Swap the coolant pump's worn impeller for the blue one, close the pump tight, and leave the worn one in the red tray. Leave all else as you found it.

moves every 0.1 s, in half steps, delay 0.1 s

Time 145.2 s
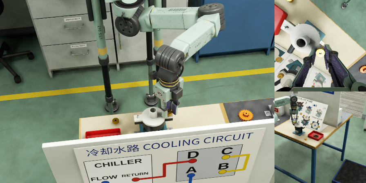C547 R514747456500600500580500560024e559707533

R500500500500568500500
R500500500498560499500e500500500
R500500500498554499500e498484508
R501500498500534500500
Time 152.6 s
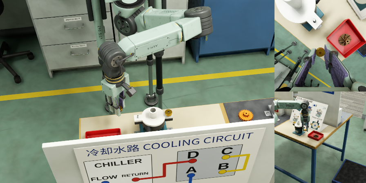C547 R471747464500600500441499419024e544699517

R560452460500412500500e501472521
R561466461500418500500
R554486466500428500500
R537508478500448500500e506504505
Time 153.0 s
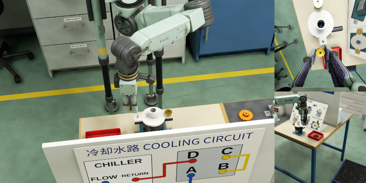C547 R484738456500600500500500400024e544694521

R520522487498468499500e512524495
R508524493500482500500e511528492
R501514498e504516493
R500506500500498500500
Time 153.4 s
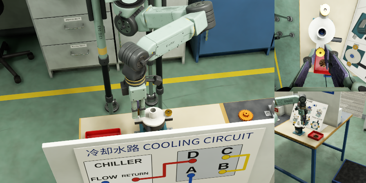C547 R488742454499600500521500402024e546696521

hold
hold
R499506502
R499512502
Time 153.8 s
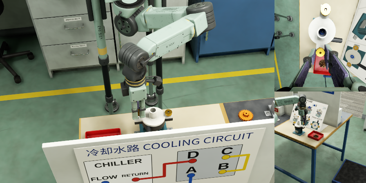C547 R488742454500600500522500402024e546697521

R499516502
R502516501
R502516501
R502514501
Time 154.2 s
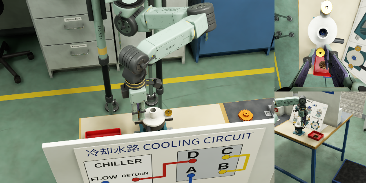C547 R488745454500600500522500402024e547698521

hold
hold
R500504500501516498500
R500504500501538498500
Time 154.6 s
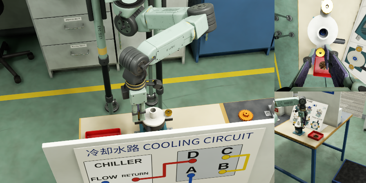C547 R487746454499600500521500402024e547699521

R502504501500568500500
R502504501500594500500
R502504501500606500500
R503504499500610500500e505540485
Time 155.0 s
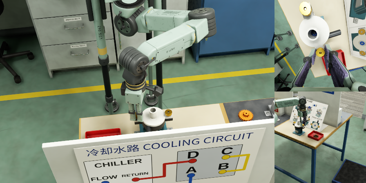C547 R487746454500600500469500405024e548702519

R503504499500612500500e504522493
R503504499498610499500e502504501
R502504501498610499500
R502504501500608500500e501496503
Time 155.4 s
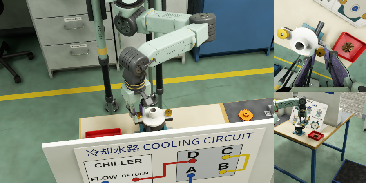C547 R488746454500600500411500455024e548706518

R502504501500610500500
R502504501500612500500e501506498
R500504500500610500500e500500500
R500504500500610500500
